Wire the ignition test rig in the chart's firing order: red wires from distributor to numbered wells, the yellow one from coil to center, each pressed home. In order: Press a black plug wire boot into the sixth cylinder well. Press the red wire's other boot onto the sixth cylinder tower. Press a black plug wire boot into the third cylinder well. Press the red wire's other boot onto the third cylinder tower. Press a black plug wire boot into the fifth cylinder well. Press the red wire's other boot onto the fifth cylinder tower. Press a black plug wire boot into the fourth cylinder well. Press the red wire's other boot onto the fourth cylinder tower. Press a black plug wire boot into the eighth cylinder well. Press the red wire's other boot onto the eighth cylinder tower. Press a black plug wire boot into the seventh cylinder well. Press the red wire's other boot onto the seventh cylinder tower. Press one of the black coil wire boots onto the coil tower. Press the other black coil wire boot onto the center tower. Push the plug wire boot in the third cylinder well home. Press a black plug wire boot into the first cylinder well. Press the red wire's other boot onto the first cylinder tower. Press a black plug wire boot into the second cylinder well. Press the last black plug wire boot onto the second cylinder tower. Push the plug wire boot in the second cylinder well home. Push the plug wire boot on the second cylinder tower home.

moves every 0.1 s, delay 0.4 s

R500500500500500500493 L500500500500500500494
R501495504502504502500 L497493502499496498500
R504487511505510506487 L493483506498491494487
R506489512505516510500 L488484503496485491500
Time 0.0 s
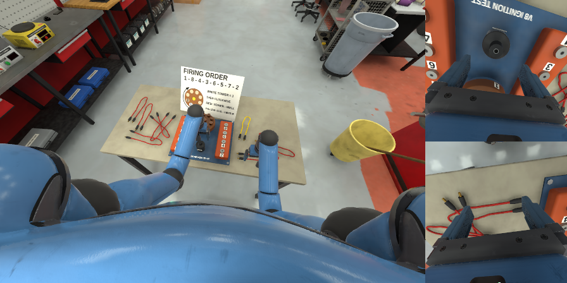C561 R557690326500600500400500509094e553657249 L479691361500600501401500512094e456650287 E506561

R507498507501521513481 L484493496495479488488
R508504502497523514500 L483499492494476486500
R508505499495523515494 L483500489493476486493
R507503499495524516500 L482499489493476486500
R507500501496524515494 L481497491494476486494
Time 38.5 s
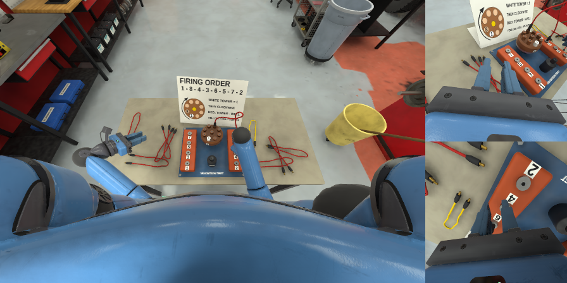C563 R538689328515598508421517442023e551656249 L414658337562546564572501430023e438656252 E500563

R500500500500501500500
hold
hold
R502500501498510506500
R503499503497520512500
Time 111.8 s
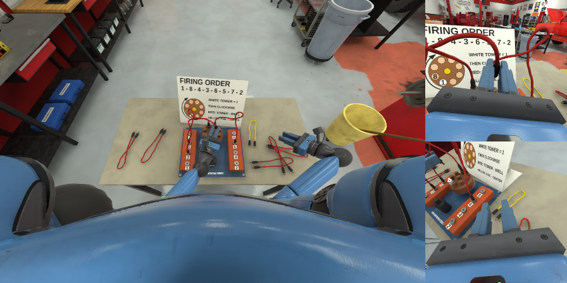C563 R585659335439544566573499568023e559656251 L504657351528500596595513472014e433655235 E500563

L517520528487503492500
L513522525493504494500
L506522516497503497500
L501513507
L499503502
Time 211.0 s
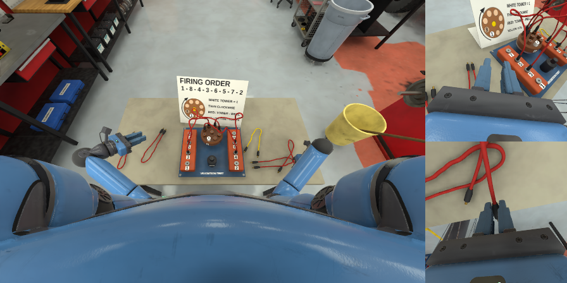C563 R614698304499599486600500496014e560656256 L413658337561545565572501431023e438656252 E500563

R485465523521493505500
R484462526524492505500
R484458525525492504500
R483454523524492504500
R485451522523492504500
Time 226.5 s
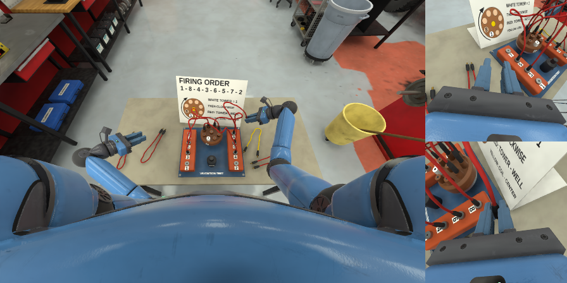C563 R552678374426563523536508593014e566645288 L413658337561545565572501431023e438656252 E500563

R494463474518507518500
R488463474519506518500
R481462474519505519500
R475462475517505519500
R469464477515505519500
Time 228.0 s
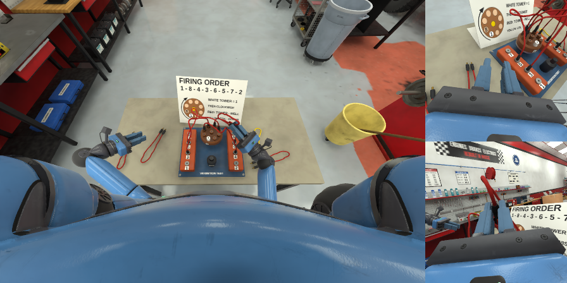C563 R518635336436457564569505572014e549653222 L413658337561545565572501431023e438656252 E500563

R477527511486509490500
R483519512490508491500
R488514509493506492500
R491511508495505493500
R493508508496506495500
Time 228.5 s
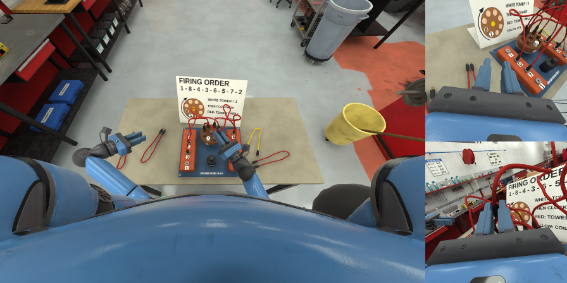C563 R502649336444481581578520559014e563650216 L413658337561545565572501431023e437656253 E500563

R492509511494508494500
R489511515491511491500
R486514516489513488500
R485516515488514487500
R485522516487514488500
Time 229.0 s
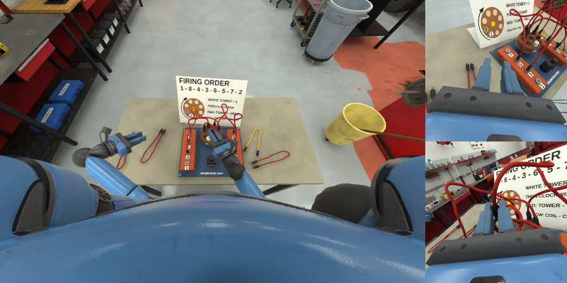C563 R496655342454498589587516546014e567652223 L413658337561545565572501431023e438656252 E500563

R486530517487513489500
R489533516490510492500
R493531514495505496500
R498522509498501498500
R500510504
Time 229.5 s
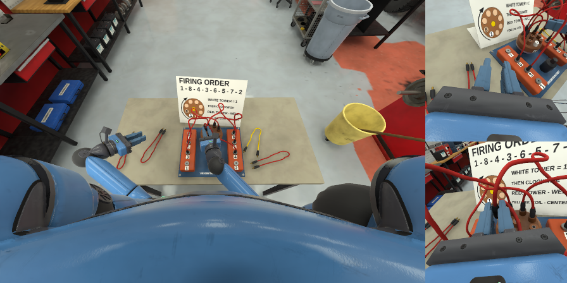C563 R488665351480526594598503520014e559656239 L413658337561546565572501431023e438656252 E500563

hold
hold
hold
hold
hold
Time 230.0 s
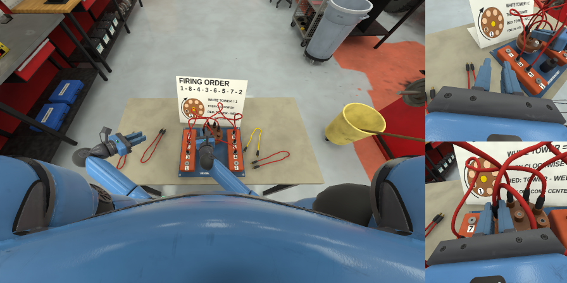C563 R486677356488534593599498514014e551656247 L413658337561545565572501431023e438656252 E500563

hold
hold
hold
hold
hold
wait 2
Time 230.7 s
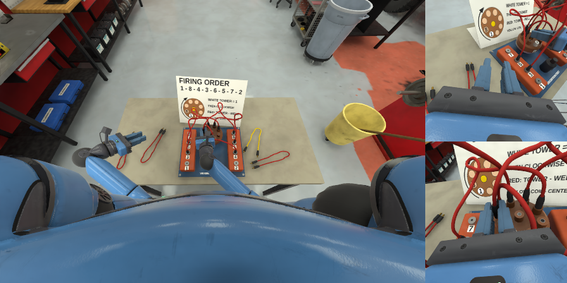C563 R486677356488534593599498514014e551656247 L413658337561545565572501431023e437656252 E500563

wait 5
R501505501
R501509501
R500507498
R499504496
R501505496
R503505498498500500500
R501504501
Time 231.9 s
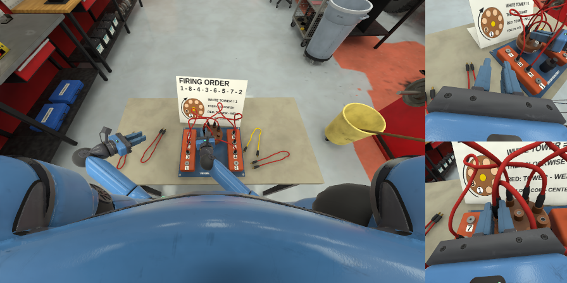C563 R486678356488533594599498514014e551656248 L413658337561545565572501431023e438656253 E500563

R500503503
R499505502
R500507500
R500506500
hold
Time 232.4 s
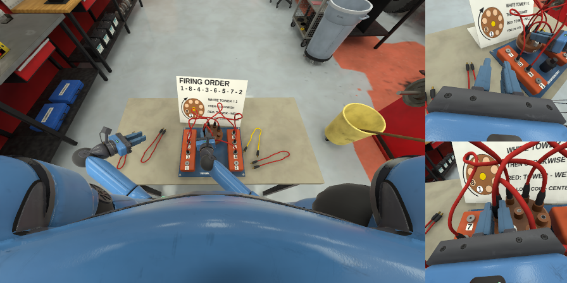C563 R487679356488534593599498513014e552656247 L414658337561545565572501431023e438656253 E500563

hold
R500507500
R500509500
R500511501
R500512501
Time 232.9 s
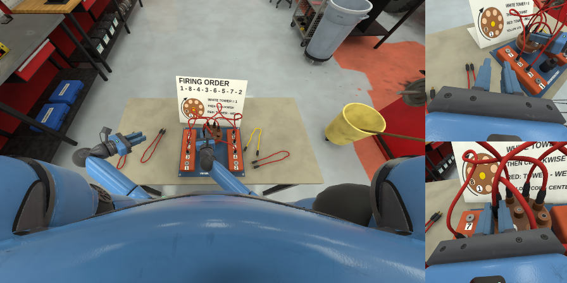C563 R486680356488533594599498513014e551656247 L413658337561545565572501431023e437656253 E500563

R500509501
hold
hold
R500505501
R500501501
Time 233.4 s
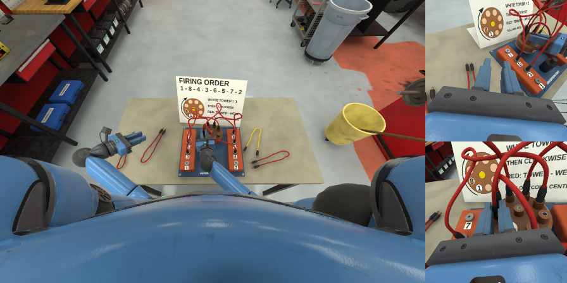C563 R486682356488532594599498513014e551657248 L413658337561545565572502431023e437656253 E500563

R500500501
R500500500499500500515
R500500500500500500509
hold
hold
R500499499
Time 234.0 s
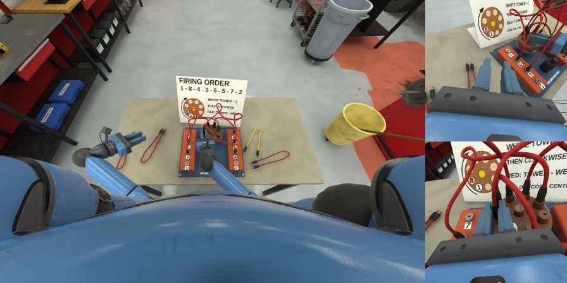C563 R486681355488534593599498513014e551656247 L413658337561545565572501431023e438656252 E500563

R501495490
R503491480
R504489476
R504489478
R502493487
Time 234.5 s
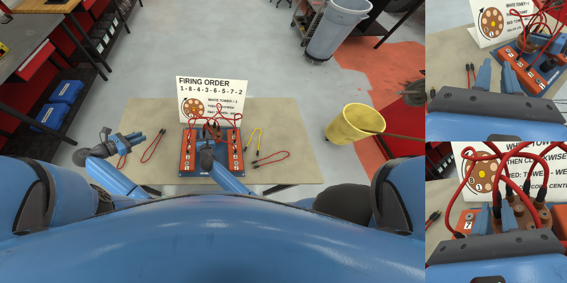C563 R486681355488534593599498513023e551656247 L413658337561545565572501431023e438656252 E500563

hold
hold
hold
R500500500
hold
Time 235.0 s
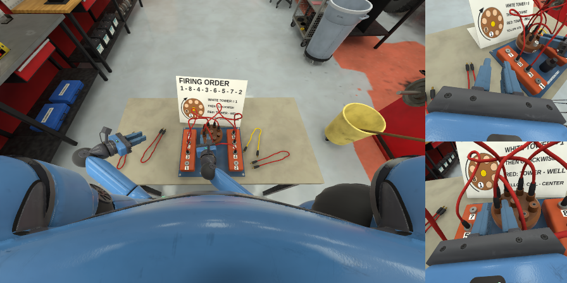C563 R488676345488534593599498513023e558656242 L413658337561545565572501431023e437656253 E500563

hold
R500500499
hold
hold
R500483497503498504500 L500508506504507509500
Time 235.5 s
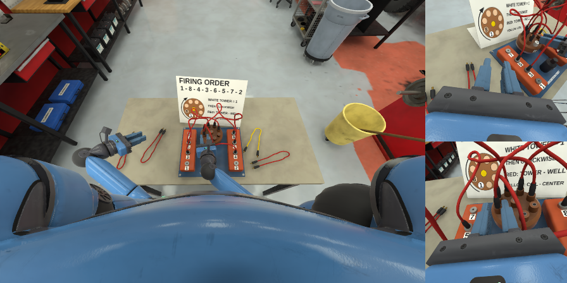C563 R488676345488534593599498513023e558656242 L413658337561545565572501431023e438656252 E500563

R500464495507496508500 L501515512508513517500
R501454500510493510500 L503515513509517518500
R502448505514491511500 L504514511508520517500
R503448508516490511500 L505513510508521516500
R505451508517489510500 L506512509508522515500
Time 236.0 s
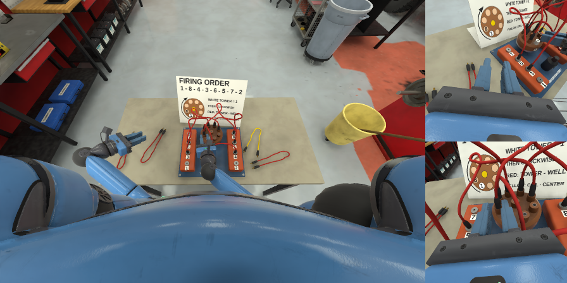C563 R488673344486532594599500515023e559656241 L413659338561547563569507428023e437656253 E500563

R508454506518488509500 L505512508508522514500
R512457502518488507500 L505512509509521514500
R515461497518489506500 L504512509509521515500
R516466494518488504500 L503512509509521516500
R519473491517488503500 L503513510509520516500
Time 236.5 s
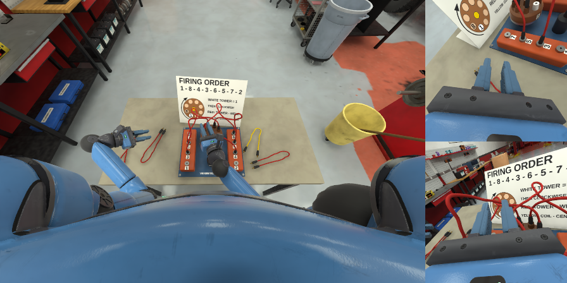C563 R489647346467503594594513533023e563655235 L416667344566558548531537412023e431654261 E500563

R524479489516490502500 L502514511509520515500
R532492489512493501500 L500513512509521515500
R539505493507496500500 L500513512509521516500
R543519504500501499500 L500513513509521516500
R545529514495504498500 L500513514508521515500
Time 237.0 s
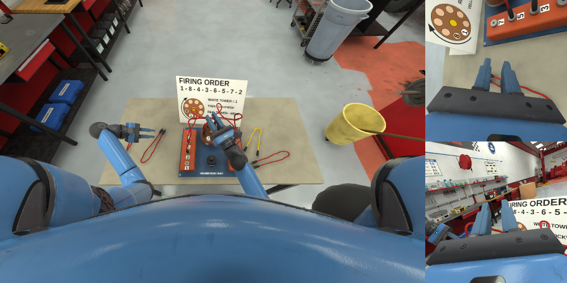C563 R497628345448470580582507557023e561654227 L418675349564570532482554418023e427652269 E500563

R545528518494503496500 L499513516508521515500
R545523520495501494500 L497514516508521515500
R544519518494497491500 L496512514509521514500
R543518515493495489500 L495511513509521514500
R544518510491495487500 L495508513509522515500
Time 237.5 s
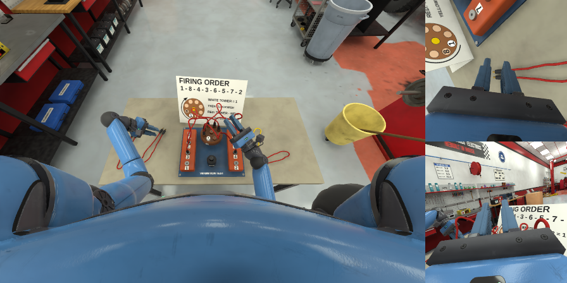C563 R518634344444465575580501560023e552653221 L418682357552583521437554445023e426649278 E500563

R545517504490496485500 L494506512510522515500
R547516500488497484500 L493506511510521515500
R549516497487499483500 L492506510509521515500
R550514491486501484500 L492507511509521515500
R548513484485501485500 L492509511508521515500
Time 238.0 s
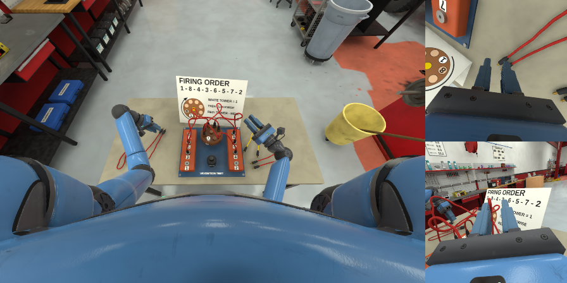C563 R543645352435485574576494565023e547656236 L416689364536592517409538486023e428647284 E500563

R545514477485501488500 L495514511506518513500
R540514472485502491500 L497518510505513510500
R529512474486502495500 L498512506503507506500
R518509479489501498500
R509505488
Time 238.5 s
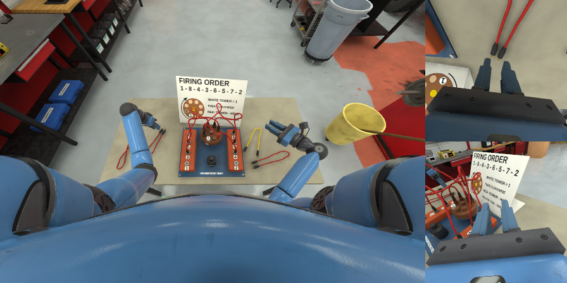C563 R571653347435524572572490568023e555656249 L411693371517596523405510530023e430647285 E500563

R502501497499499499500
hold
hold
hold
hold
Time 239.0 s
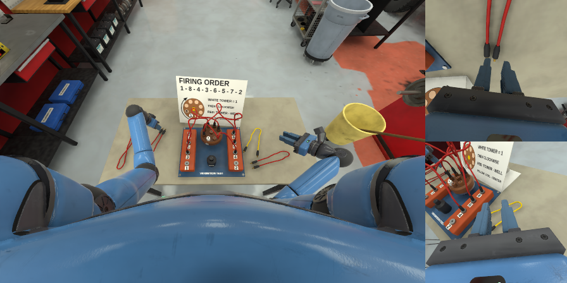C563 R585659335439544567574499568023e559656252 L410698374511596525409499542023e431647285 E500563

hold
R499500500
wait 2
R500499500
hold
L502504504499500500488
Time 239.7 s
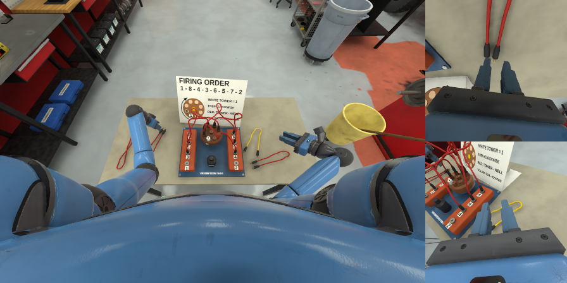C563 R585659335439544566573498568023e559656252 L410698374511596525409499542023e431647285 E500563

L505511511497500501500
L507515516495500502500
L508517517494500503500
L507516513496500502500
L504513506
L501512502
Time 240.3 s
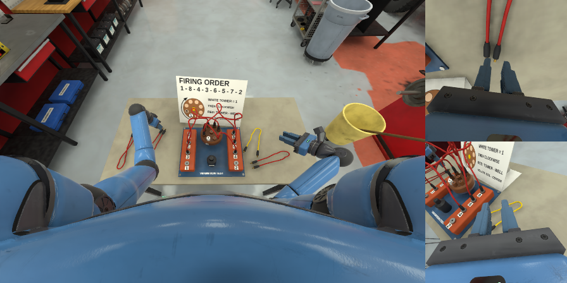C563 R585658335439544566573498568023e559656252 L412702377510597522409499542023e431646288 E500563

L500511501
L500508501
L500504500
hold
hold
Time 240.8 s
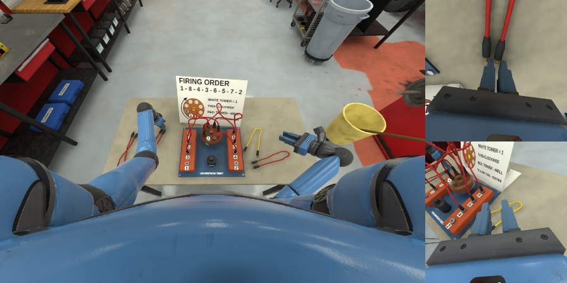C563 R585659335439544566573498568023e559656252 L414710382508598517409500542011e431641296 E500563

L500500500500500500489
hold
hold
hold
hold
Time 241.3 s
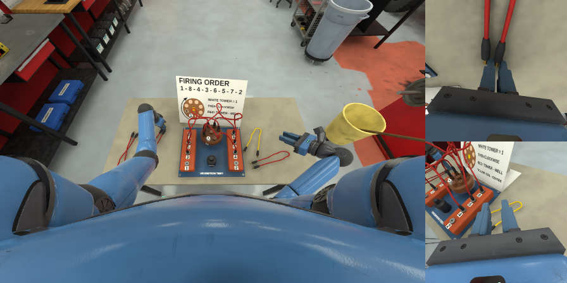C563 R585659335439544566573498568023e559656252 L414711382508598517409500542011e431641297 E500563

hold
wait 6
L494496503
L488492506
L483495508
L483501508
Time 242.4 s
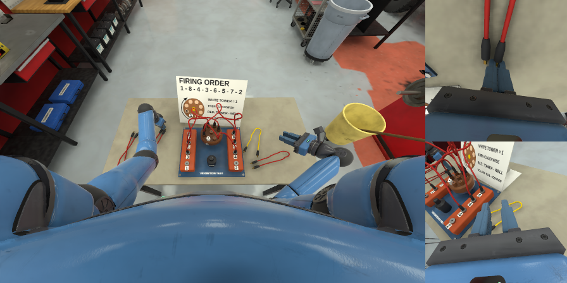C563 R585659335439544566573498568023e559656252 L414711382508598517409500542005e431641297 E500563

L489504505
L496504501
L500502500
hold
hold
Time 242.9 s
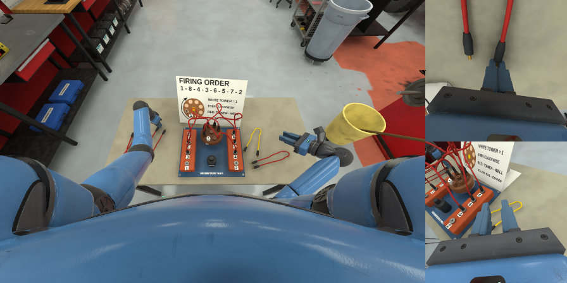C563 R585659335439544566573498568023e559656252 L407710386508598517409500542005e427636302 E500563

hold
L500500500500500500518
hold
hold
hold
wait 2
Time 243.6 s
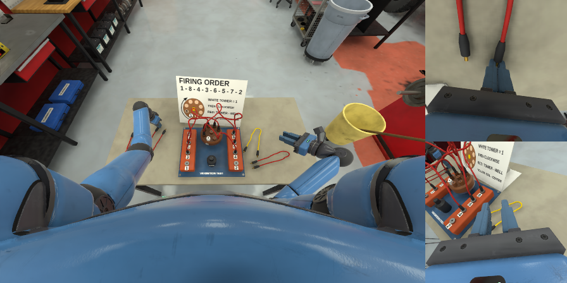C563 R585659335439544566573498568023e559656252 L407711386508598518409500542005e427636302 E500563

L500498499
L499488499
L498477498
L496477492502500499500
L494483484504500498500
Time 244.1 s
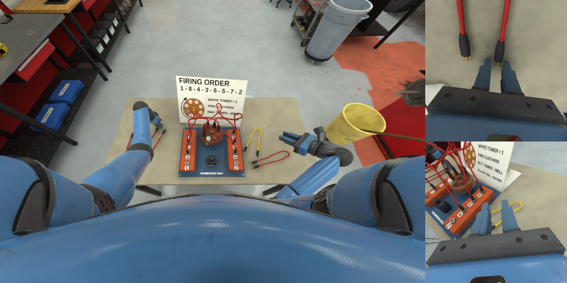C563 R585659335439544566573498568023e559656252 L407711386508598518409500542023e427636303 E500563

L493486481505500498500
L493487482504500498500
L496492489
hold
L500500500500500500500
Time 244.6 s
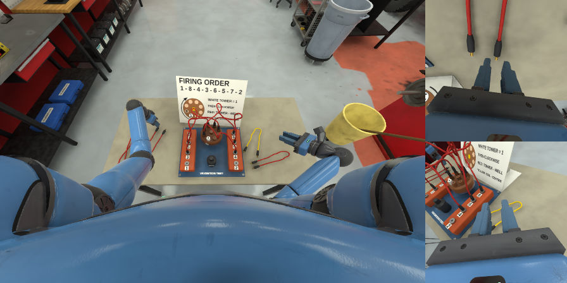C563 R585659335439544566573498568023e559656252 L404701381509597522409499542023e427640296 E500563

hold
R500500500 L500500500
L500502500
L499515499500497500500
L498527498499493501500
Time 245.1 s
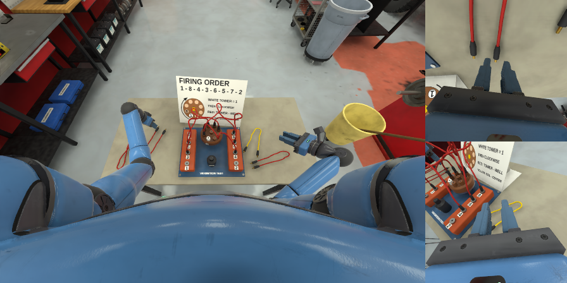C563 R585659335439544566573498568023e559656252 L403698377510596524409499542023e427644290 E500563

L499525499
L501517502500498500500
L502511502
L502508502
L500506501
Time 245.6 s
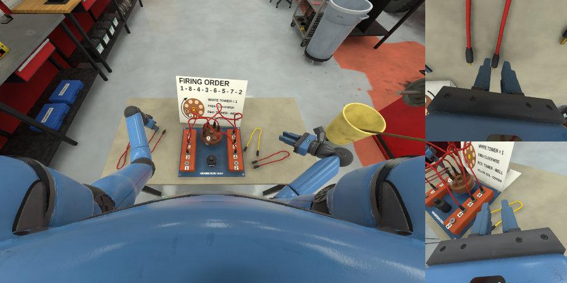C563 R585659335439544566573498568023e559656252 L403706377508597524407499536023e427644290 E500563

L499504500
hold
L500501500
L500501500500500500477
hold
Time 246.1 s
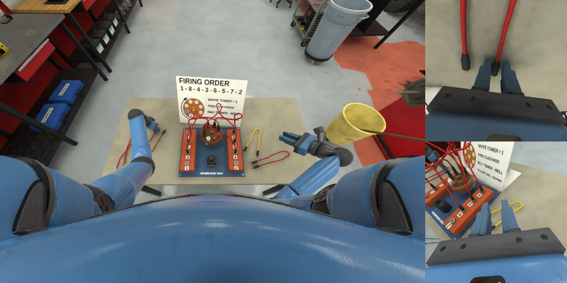C563 R585659335439544566573498568023e559656252 L403712378508597524406499535023e427643291 E500563

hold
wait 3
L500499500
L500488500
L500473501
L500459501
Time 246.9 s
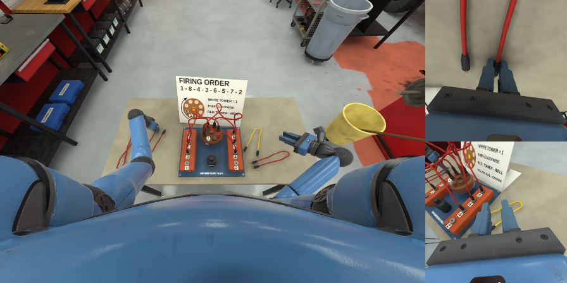C563 R585659335439544566573498568023e559656252 L403712378508597524406499535014e427643291 E500563

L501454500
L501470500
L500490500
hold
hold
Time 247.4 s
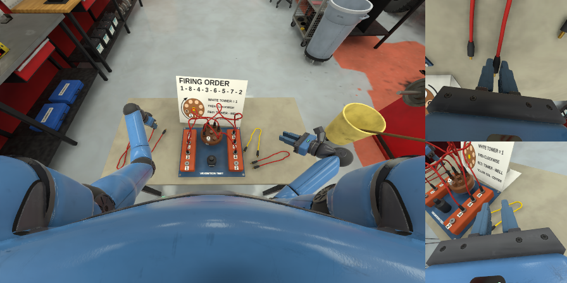C563 R585659335439544566573498568023e559656252 L403698378508597525406499535015e428644290 E500563

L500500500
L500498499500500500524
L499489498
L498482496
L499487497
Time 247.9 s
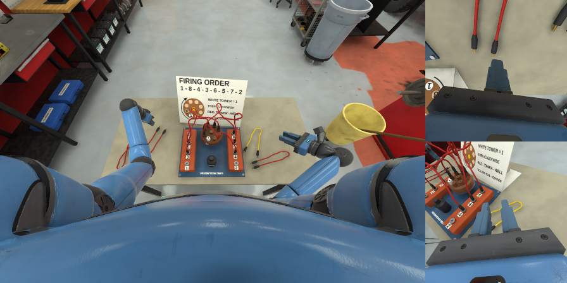C563 R585659335439544566573498568023e559656252 L403693378508597524406499535000e428644290 E500563

L500496499
hold
hold
hold
hold
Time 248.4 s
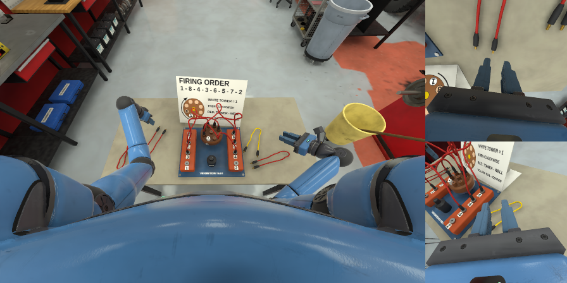C563 R585659335439544566573498568023e559656252 L403688377508597524406499535024e427644290 E500563

L502510500500501500500
L503521501
L504525501499501500500
L504522501
L502513501500501500500
hold
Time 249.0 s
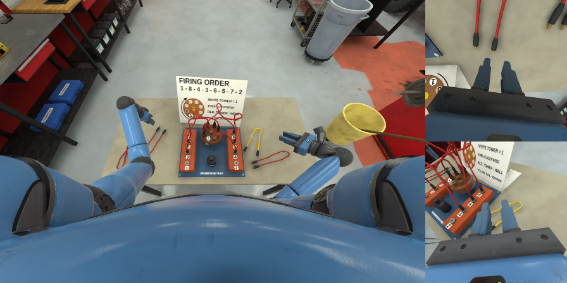C563 R585659335439544566573498568023e559656252 L403690377508597524407499536024e427644290 E500563

hold
hold
hold
hold
L499514497501500500500
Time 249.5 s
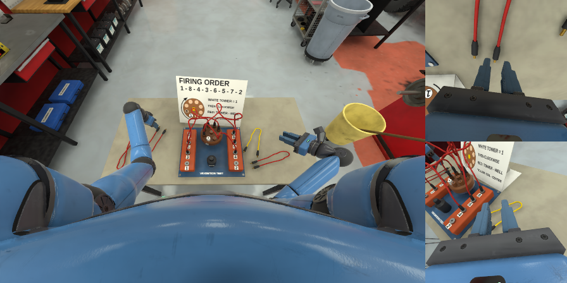C563 R585659335439544566573498568023e559656252 L405699378509597523407500537024e428644290 E500563

L498527495502500500500
L499525497
L501516501
L502511502
L501509502
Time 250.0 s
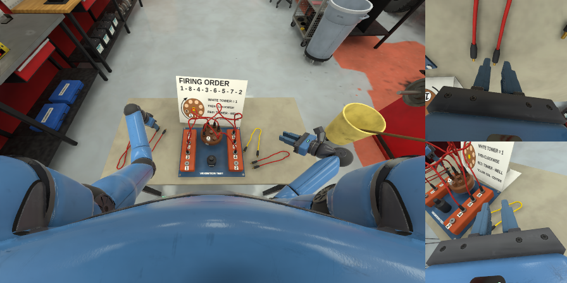C563 R585659335439544566573498568023e559656252 L404703377509597524407499537024e428644290 E500563

L500506501
L500503501
hold
hold
L500501500
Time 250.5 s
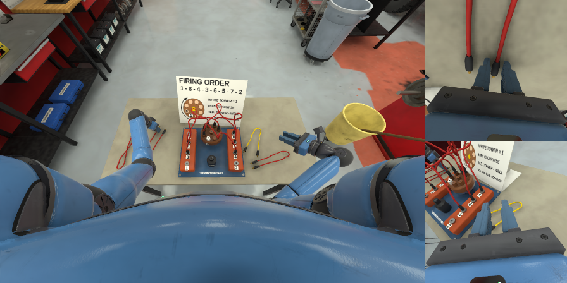C563 R585659335439544566573498568023e559656252 L405711377509596525407499537024e428644290 E500563

L500501500500500500476
hold
hold
hold
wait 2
L500494500
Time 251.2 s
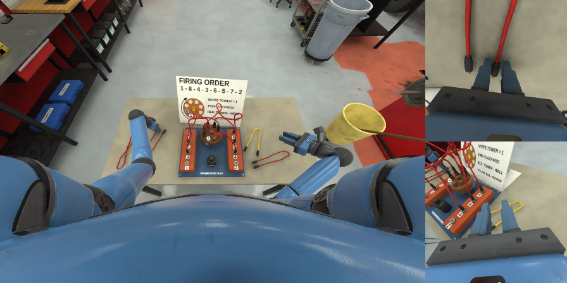C563 R585659335439544566573498568023e559656252 L404712378509596525407499537024e428644290 E500563

L500482500
L501466499
L501453497
L501459497
L501480498
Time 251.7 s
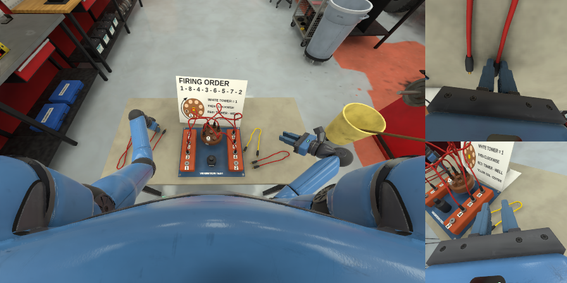C563 R585659335439544566573498568023e559656252 L405711377509596525407499537014e428644290 E500563

hold
L500500501
hold
hold
L505493496496493495500
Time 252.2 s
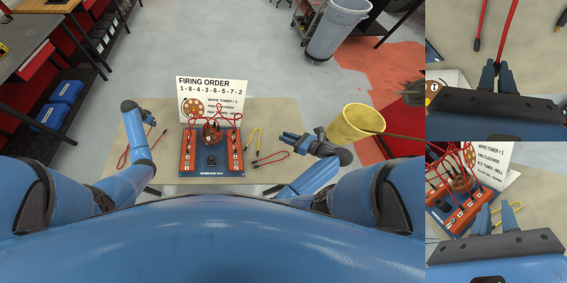C563 R585659336439544566573498568023e559656252 L405693377509596525407499537014e428645289 E500563

L512487493492486490500
L516492491490482487500
L518501490488480485500
L519505488487479485500
L520506488486479486500
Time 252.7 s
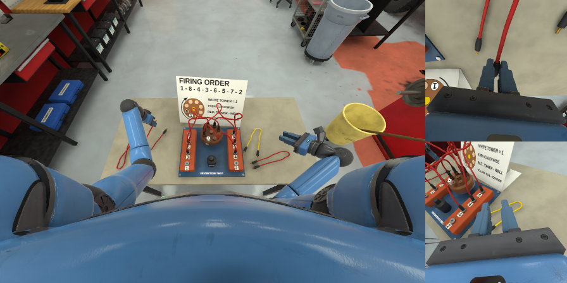C563 R585659335439544566573498568023e559656252 L406692376511597523406503533014e428645289 E500563

L521507489486479486500
L522507490487479486500
L523508491487479486500
L524508492487479485500
L525506494488479485500
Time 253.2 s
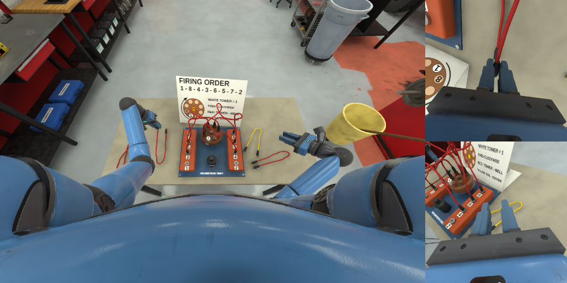C563 R585659335439544566573498568023e559656252 L416692370530595509405531492014e427643292 E500563

L525505496489479485500
L524501498489479484500
L523495499489480483500
L522492500489480482500
L520490501489480482500
